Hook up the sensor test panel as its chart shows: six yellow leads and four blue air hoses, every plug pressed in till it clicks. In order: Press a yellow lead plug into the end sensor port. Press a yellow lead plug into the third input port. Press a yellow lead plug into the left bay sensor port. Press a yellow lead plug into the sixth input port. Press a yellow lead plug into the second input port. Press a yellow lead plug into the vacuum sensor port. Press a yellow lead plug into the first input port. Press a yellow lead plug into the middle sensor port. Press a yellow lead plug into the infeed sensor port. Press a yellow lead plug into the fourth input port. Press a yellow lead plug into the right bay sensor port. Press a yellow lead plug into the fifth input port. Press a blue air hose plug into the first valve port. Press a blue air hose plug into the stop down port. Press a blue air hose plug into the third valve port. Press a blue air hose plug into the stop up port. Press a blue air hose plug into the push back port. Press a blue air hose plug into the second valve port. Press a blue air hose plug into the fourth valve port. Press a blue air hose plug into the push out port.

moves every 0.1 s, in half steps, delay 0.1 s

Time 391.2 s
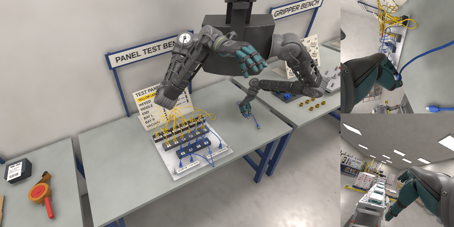C543 R560597396546565439512428432096t515488623i521606624m504606625r487607622e481658445 L610753503518576438596500528002t516465624i516441626m507455562r490456556e685683478

L455450509523470510500
L452454509522472511500
L452456503522472514500e481516515
L452458498521474516500e480516511
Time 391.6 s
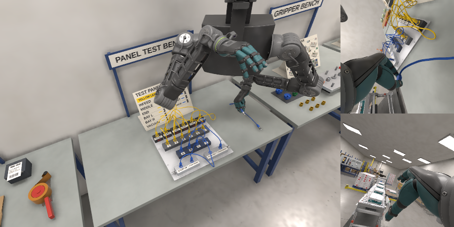C543 R560597396546565439512428432096t515488623i521606624m504606625r487607622e481658445 L599742506524588460586500550002t516465624i516441626m507455562r490456556e681686484

L448462489521474516500
L447466485522474517500
L446474480521474518500
L447482472520476520500
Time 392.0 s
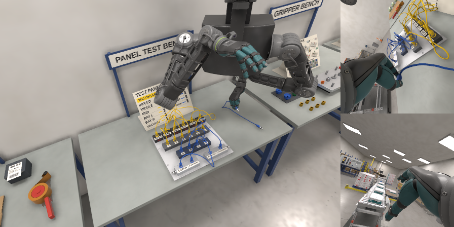C543 R560597396546565439512428432096t515488623i521606624m504606625r487607622e481658445 L589735505520595477576500565002t516465624i516441626m507455562r490456556e678689486

L448488465520476523500
L449492461520478523500
L449496458519478524500e487508481
L449500455519478527500e488508477
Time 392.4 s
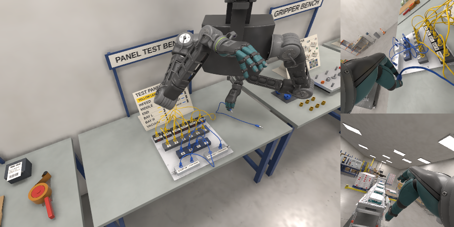C543 R560597396546565439511428432096t515488623i521606624m504606625r487607622e481658445 L577732498507600494563500577002t516465624i516441626m507455562r490456556e675691485

L447500451519480527500e490506478
L447500451519482527500t501483494i502516494e490506481
L441500452516482530500t501484494e486508480
L437502450515482532500e483510480
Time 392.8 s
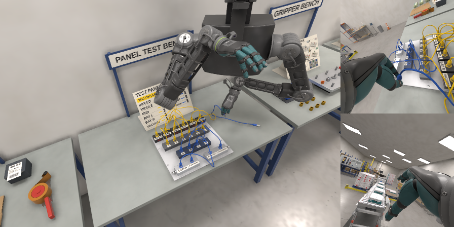C543 R560597396546565439511428432096t515488623i521606624m504606625r487607622e481658445 L563732487484598509549500587002t516465624i516441626m507455562r490456556e671693480

L431500448515484532500e477510480
L428502445515486532500t503480493i504519492e476510479
L425512443514488533500t503477491i504523490
L428530443514490533500t504474489i504526488
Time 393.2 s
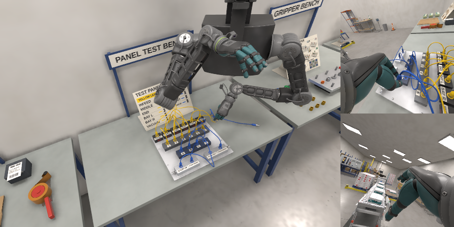C543 R560597396546565439511428432096t515488623i521606624m504606625r487607622e481658445 L549732478463592516540500592002t515465624i517441626m507455562r490456556e667695476

L440560450512492532500t505471487i502529486
L458582463510494525500t507468485i503531483
L479590479505498515500t508467484e483508498
L492586491e485506502
